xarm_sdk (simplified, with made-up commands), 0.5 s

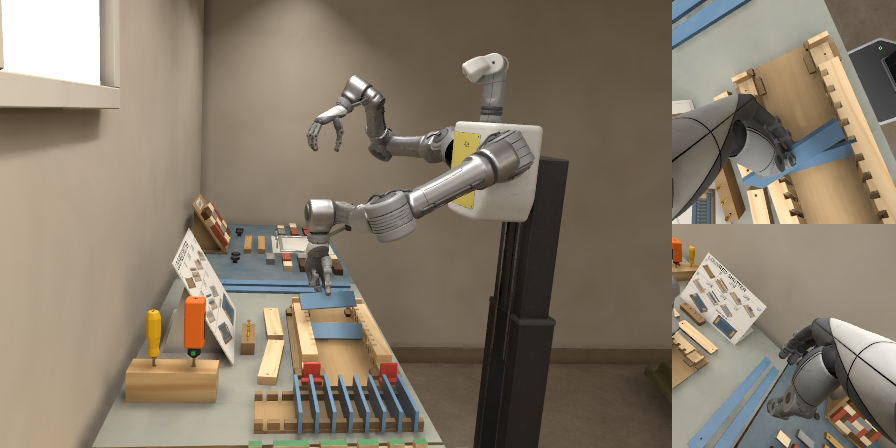R 503 -324 1366, 0 0 -100, 98 21 0, 62, tips 12 12 134, 25 90 136, 6 89 136, -11 90 131. L 527 81 972, -16 61 -77, -17 75 63, 3, tips 17 -40 134, 26 -59 136, 7 -59 135, -11 -46 60. Base. Camera 748 1664 1475, -14 -97 -18, -99 14 6
right.set_servo_cartesian([502.8, -323.8, 1365.6, 179.9, -0.2, 101.9])
right.set_gripper_position(504)
right.move_thumb(12.2, 11.8, 134.0)
right.move_index(24.9, 89.7, 135.7)
right.move_middle(6.4, 89.3, 135.7)
right.move_ring(-11.2, 90.2, 131.3)
left.set_servo_cartesian([527.2, 81.0, 971.7, 140.6, -1.0, -166.4])
left.set_gripper_position(27)
left.move_thumb(16.8, -39.9, 134.0)
left.move_index(25.8, -59.4, 135.7)
left.move_middle(6.6, -59.3, 135.4)
left.move_ring(-10.7, -46.2, 60.2)
base.move(0.0, 0.0, 0.0)

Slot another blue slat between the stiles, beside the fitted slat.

right.set_servo_cartesian([502.9, -324.1, 1365.5, 179.9, -0.2, 101.9])
right.set_gripper_position(506)
right.move_thumb(11.9, 11.9, 134.0)
right.move_index(24.9, 89.6, 135.7)
right.move_ring(-11.2, 90.1, 131.2)
left.set_servo_cartesian([504.1, 26.6, 954.0, 135.2, -2.7, -177.2])
left.set_gripper_position(0)
left.move_thumb(16.8, -52.9, 129.8)
left.move_index(23.8, -52.6, 132.6)
left.move_middle(6.1, -53.3, 132.2)
left.move_ring(-10.7, -45.4, 60.8)
